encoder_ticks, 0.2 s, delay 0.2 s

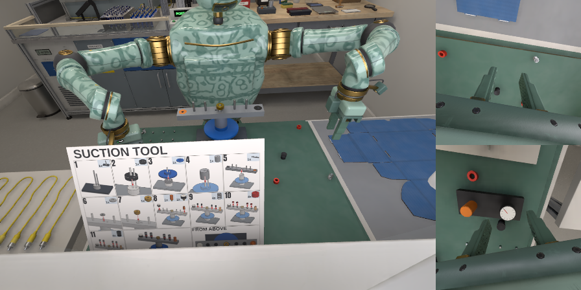R joints 118 55 -103 102 -117 105 -7, 534 -296 84, 0 -1 -100, 35 -94 1, 60. L joints 131 64 -107 107 -115 113 -89, 501 337 146, 1 0 -100, 100 -7 1, 39. Torso joints 194. Base. Camera 986 -5 577, -72 -2 -70, 2 100 -5
3390,2675,880,3213,714,3242,1964,60,3536,2773,835,3266,741,3332,1035,39,194,0,0,2048

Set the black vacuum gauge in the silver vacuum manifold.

3360,2666,878,3204,709,3217,1976,47,3537,2773,835,3266,741,3332,1035,39,194,0,0,2048
